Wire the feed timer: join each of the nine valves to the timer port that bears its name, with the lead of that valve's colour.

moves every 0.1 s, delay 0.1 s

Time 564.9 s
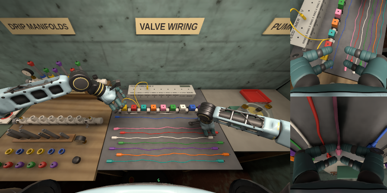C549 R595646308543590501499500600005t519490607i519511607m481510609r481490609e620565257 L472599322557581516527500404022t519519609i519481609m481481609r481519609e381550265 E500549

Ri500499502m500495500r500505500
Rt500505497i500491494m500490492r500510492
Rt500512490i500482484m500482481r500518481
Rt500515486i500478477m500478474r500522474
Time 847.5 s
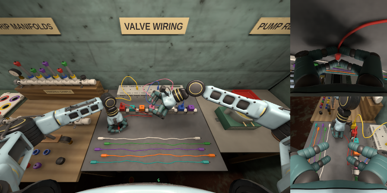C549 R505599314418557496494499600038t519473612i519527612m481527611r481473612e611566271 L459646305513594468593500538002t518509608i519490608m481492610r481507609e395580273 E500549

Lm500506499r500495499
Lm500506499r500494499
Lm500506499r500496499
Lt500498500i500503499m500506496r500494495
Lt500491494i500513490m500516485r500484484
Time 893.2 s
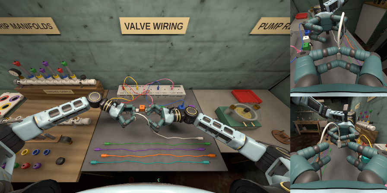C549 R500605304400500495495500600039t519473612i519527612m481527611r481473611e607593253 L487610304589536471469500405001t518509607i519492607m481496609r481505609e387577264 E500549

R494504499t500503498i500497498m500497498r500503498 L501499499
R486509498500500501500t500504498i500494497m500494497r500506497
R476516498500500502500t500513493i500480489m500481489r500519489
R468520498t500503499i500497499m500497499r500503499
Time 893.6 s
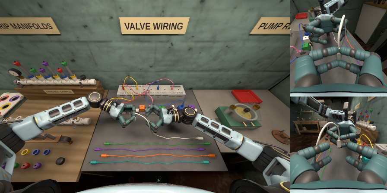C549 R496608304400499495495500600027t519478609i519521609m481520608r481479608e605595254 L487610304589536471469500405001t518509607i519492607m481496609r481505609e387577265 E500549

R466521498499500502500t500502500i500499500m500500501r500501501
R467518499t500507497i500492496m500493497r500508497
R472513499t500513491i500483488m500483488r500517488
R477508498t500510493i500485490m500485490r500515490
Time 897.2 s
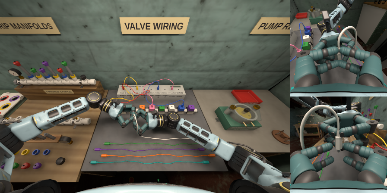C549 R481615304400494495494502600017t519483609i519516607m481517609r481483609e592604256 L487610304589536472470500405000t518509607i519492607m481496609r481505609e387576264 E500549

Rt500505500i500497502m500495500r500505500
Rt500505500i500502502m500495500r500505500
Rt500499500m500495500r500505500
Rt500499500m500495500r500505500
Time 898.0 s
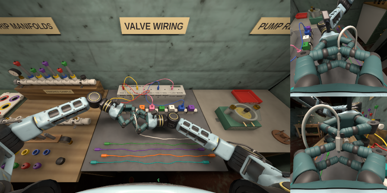C549 R481615303400494494494502600012t519486609i519514606m481507610r481493610e592605256 L487610304589536471469500405000t518509607i519492607m481496609r481505609e387577264 E500549

Rm500494499r500506499
Rt500504498i500498500m500494495r500506495
Rt500511491i500487492m500484483r500517483
Rt500517485i500479482m500477471r500523471
Rt500517484i500478479m500476468r500525468
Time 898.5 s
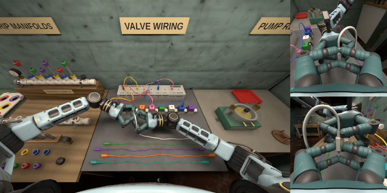C549 R480615303400494495494502600006t519490607i519512605m481505609r481495610e592605256 L487610304589536471469500405000t518509607i519492607m481496609r481505609e387577264 E500549

Rt500515486i500480482m500477471r500524470
Rt500513488i500483487m500478475r500522474
hold
Rt500513489i500484488m500479477r500521476
Rt500511491i500486491m500481480r500520479
Rt500510493i500488494m500483484r500518483
Rt500508495i500490496m500485487r500515486 Lr500477471
Rt500506496i500493498m500487490r500513489 Lt500490491i500515485m500517481r500483481
Rt500505497i500495500m500490492r500511491 Lt500501498i500502496m500501494r500499494
Rt500503498i500498501m500492494r500508494 Lt500509502i500490502m500487500r500513500
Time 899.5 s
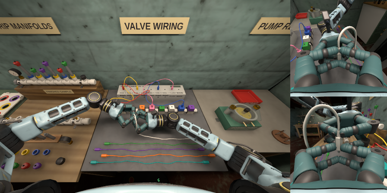C549 R481615303400494495494502600006t519489608i519511604m481505610r481495610e592605256 L487610304589536471469500405000t518509607i519492607m481496609r481505609e387577264 E500549

Rt500501500i500501503m500495497r500505496 Lt500511502i500488503m500485501r500514501
Ri500500502 Lt500511503i500486504r500513503
Rr500506496 Lt500504501i500493502m500490502r500510502
R500500499m500494496 Li500498500m500493502r500504501
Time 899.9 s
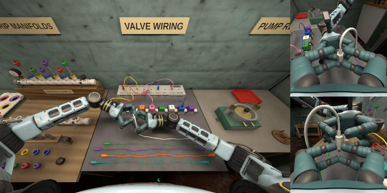C549 R480615303400494494494502600006t519489608i519512606m481505610r481494610e592605256 L487610304589536471469500405023t518520609i519481609m481484608r481518609e387577264 E500549

Lm500494502r500501500
Lt500499500i500501500m500495503r500499500
Rt500502499i500499500r500507495 Lm500495503
Ri500498500m500493495r500508495
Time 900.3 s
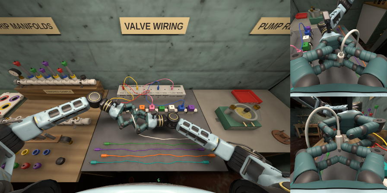C549 R480615303400494494494502600006t519490608i519512606m481505610r481494610e592605256 L487610304589536471469500405023t518519609i519481609m481480608r481520609e387577264 E500549

Rt500502498i500497499m500492494r500509494
Rt500503498m500491494 Lm500497502
Ri500496498m500491493r500510493 Lm500498502
Rt500503498i500495498m500490493r500510492
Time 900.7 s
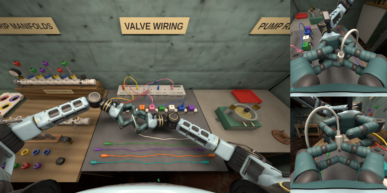C549 R480615303400494495494502600005t519490608i519512606m481505610r481495610e592605256 L487610304589536471469500405022t518519609i519481609m481479609r481519609e387577264 E500549

Rr500511492
Rt500504497i500494497m500489491r500511491 L502499499
Rr500512491 Lm500499502
Rt500505497i500493496m500488491r500512490
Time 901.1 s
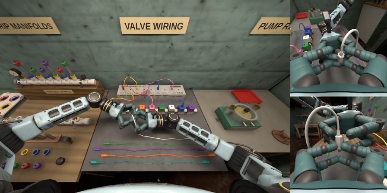C549 R480615303400494495494502600005t519491607i519512606m481505610r481495610e592605256 L487610304589536471469500405022t518519609i519481609m481480609r481519609e387577264 E500549

Rt500505497m500487490r500513490
Ri500492495r500513489
Rt500506496i500491495m500487489r500514488
hold
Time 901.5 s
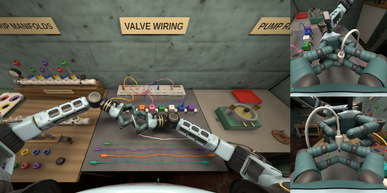C549 R481615303400494495494502600005t519491607i519512606m481505610r481495610e592605256 L487610304589536471469500405022t518519609i519481609m481481609r481519609e387577264 E500549

Ri500490494m500486488r500515487
hold
Rt500507495i500489493m500485487r500516486
Rt500508494i500489492m500484486r500516485
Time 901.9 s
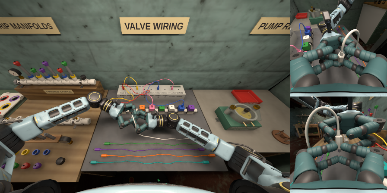C549 R481615303400494495494502600004t519491607i519511607m481505610r481495610e592605256 L487610304589536471469500405022t518519609i519481609m481481609r481519609e387577264 E500549

hold
Ri500488491m500483485r500517484 Lm500498501
hold
Rt500509493i500487490m500482484r500518483
L502498499
Rt500510492i500486488m500482482r500519481
hold
Ri500485488m500481481r500520480 L502499499
hold
Rt500511491i500484487m500480480r500520479
Ri500483486m500480479r500521478 Lm500498502
hold
Rt500512490i500483485m500479478r500522477
hold
Rt500513489i500482483m500478476r500522475
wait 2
Rt500513488i500481482m500477475r500523474
hold
Rt500514487i500480480m500477473r500524472
L502498499
Rm500477472r500524471
Rt500515486i500479479m500476471r500524470
Lm500497503
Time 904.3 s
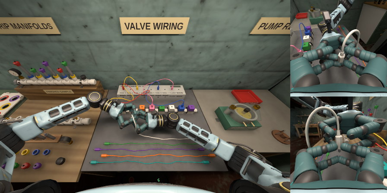C549 R481615303400494495495502600004t519491607i519511607m481504610r481495610e592605256 L487610304589536471469500405022t518519609i519481609m481481609r481519609e387577264 E500549

Rt500515486i500478478m500476470r500525469 L502498498501500501500
Ri500478476m500476469r500525468 L502498498501498504500
L501498498501496508500
L500498498500493513500
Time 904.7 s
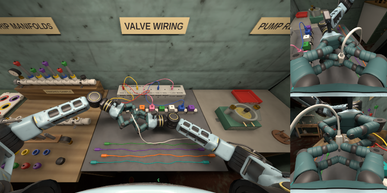C549 R481615303400494495495501600004t519492606i519511607m481504609r481496610e592605256 L487610304588539473471499404022t518519609i519481609m481481610r481519609e386575264 E500549

L499497498500490517500
L498497498500488520500m500498501
L497497498501488521500m500499500
L496497498501487522500m500500499
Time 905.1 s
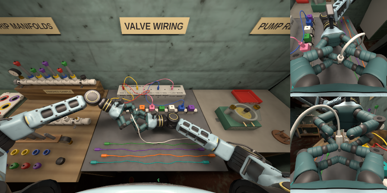C549 R480615303400494494494502600003t519492606i519511607m481504609r481496610e592605256 L486610304581556483483494402022t518519609i519481609m481478612r481519609e384570264 E500549

L496497498501487522500
L496497498501487522500m500502498
L497498498501487522500
Rt500513489i500477473 L497498498500487522500
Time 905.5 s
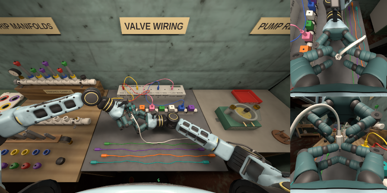C549 R480615303400494494494502600003t519494604i519513609m481504609r481496610e592605257 L485610304566575494499493400022t518519609i519481609m481480610r481519609e384564266 E500549

Rt500511491i500476471 L497498499500487522500
L497499499500487522500
L497500498501487523500e518487525
L498501498501487523500
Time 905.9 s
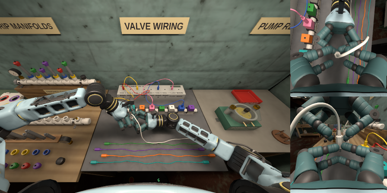C549 R480615303400494494494502600002t519494604i519512609m481504609r481496610e592605257 L483610303546589502515494401022t518519609i519481609m481480609r481519609e387561272 E500549

Rt500511492i500476469 L498502498501487522500
L498502498501489519500
L498502498501491515500
hold
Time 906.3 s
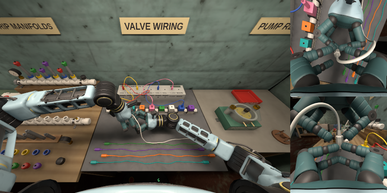C549 R480615303400494494494502600002t519494604i519512609m481504609r481496610e591605256 L482611303525596507528500404022t518519609i519481609m481480609r481519609e394558280 E500549

Rt500511493 L500501498500497505500
L500500499
hold
Ri500477468
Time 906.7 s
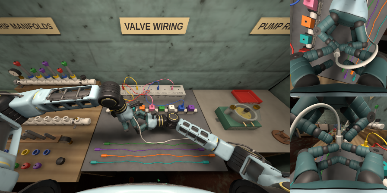C549 R480615303400494494494502600003t519493606i519512609m481504609r481496610e592605256 L482611303521597508530501405022t518519609i519481609m481480609r481519609e396558282 E500549

hold
L500499499
L500499499500498499500
L500499498501494499500
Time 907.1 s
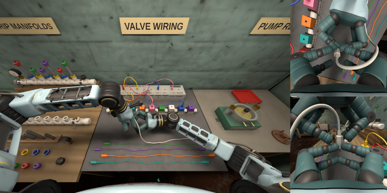C549 R480615303400494494494502600003t519493606i519512609m481504609r481496610e592605256 L482611303521597508531501405022t518519609i519481609m481480609r481519609e396558281 E500549

L500500498502490499500
L500500497503486498500
L500500497503485498500
L499500497503486498500
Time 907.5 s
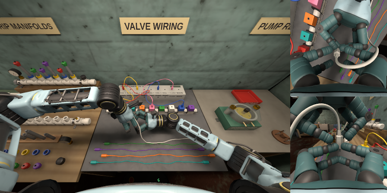C549 R480615303400494494494502600003t519493606i519512609m481504609r481496610e592605256 L481611303521597513543503410022t518519609i519481609m481480609r481519609e395558281 E500549

L500500497502489499500
Ri500477467 L500500498
hold
hold
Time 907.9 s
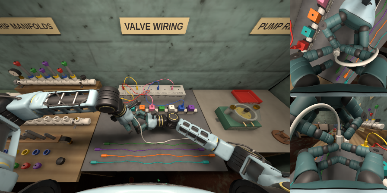C549 R480615303400494494494502600003t519493606i519512609m481504609r481496610e592605256 L481611303521596517552504414022t518519609i519481609m481480609r481519609e395559281 E500549

hold
hold
L499500499500503499500
L499500499499505498500
L498500499499507498500
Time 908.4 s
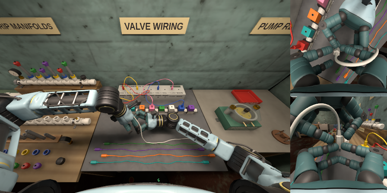C549 R480615303400494494494502600003t519493606i519512609m481504609r481496610e592605256 L481611302522596516550503413022t518519609i519481609m481480609r481519609e394559280 E500549

Rt500511492i500477466 L498500500498508498500
L499500500499506498500
hold
hold
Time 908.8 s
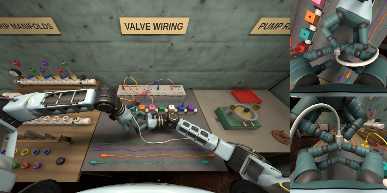C549 R480615303400494494494502600003t519493607i519512609m481504609r481496610e592605256 L481612303525596513543501410022t518519609i519481609m481480609r481519609e393559279 E500549

hold
hold
Lt500495500i500505500m500505500r500495500
hold
Lt500495500i500505500m500505500r500495500
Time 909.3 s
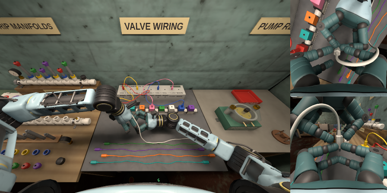C549 R480615303400494494494502600003t519493607i519512609m481504609r481496610e592605256 L481612303525596513543501410016t518516609i519484609m481483609r481516609e393559279 E500549

L500499499t500495500m500505500r500495500
Lt500495500i500499500m500505500r500495500
Rt500512492i500478465 Lt500495500m500505500r500495500
Lt500495500m500505500r500495500
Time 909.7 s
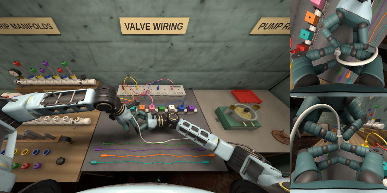C549 R480615303400494494494502600003t519492607i519512609m481504609r481496610e592605256 L481611303525596513543501410010t518510609i519484610m481489609r481511609e393559278 E500549

Lt500500499m500505500r500495500
Rt500514489i500479467 Lt500501500m500505500r500495500
Rt500516482i500489495m500477470r500524469 Lm500505500r500495500
Rt500516482i500494501m500474468r500527467 Lm500505500r500495500
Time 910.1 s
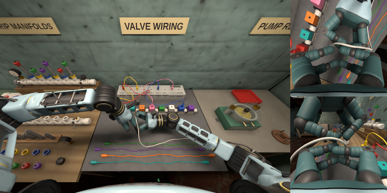C549 R480615303400494494494502600000t519493609i519495595m481504609r481496610e592605256 L481611303525596513543501410010t518510609i519484609m481493610r481506610e393559279 E500549

Rt500516482 Lm500506499r500495500
Lt500499499i500502499m500504498r500497498
Rt500516482 Lt500491493i500514490m500514487r500486487
Rt500515484i500496502m500475471r500526469 Lt500485487i500523480m500522475r500478475
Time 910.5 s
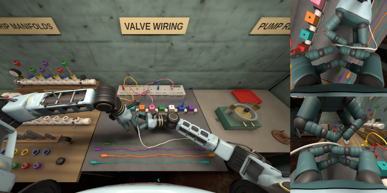C549 R480615303400494494494502600000t519494609i519496595m481504610r481496611e592605256 L481611303525596513543501410005t518508608i519487608m481494611r481505611e393559278 E500549

Rt500505497i500507514m500485490r500516488 Lt500484484i500524475m500525467r500475468
Rt500483511i500529526m500514510r500487509 Lt500489490i500517483m500523469r500477470
Rt500471512i500541527m500533512r500466512 Lt500492493i500512489m500520475r500481476
Rt500473509i500538521m500534511r500466511 Lt500495496i500508493m500517480r500484481
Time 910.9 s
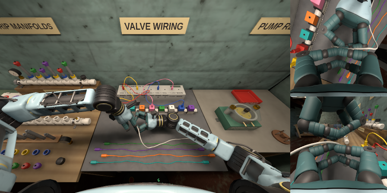C549 R480615303400494494494502600017t519481618i519513615m481513617r481487618e592605256 L481611303525596513543501410000t518503604i519494603m481495609r481504609e393559278 E500549

Rt500478505i500527508m500528506r500473506 Lt500498498i500504496m500513485r500488486
Rt500489502i500513503m500514502 Lt500501500i500500499m500508490r500492491
Rt500495501 Lt500504502i500496502m500503495r500497495
Lt500506504i500492504m500498499r500502499
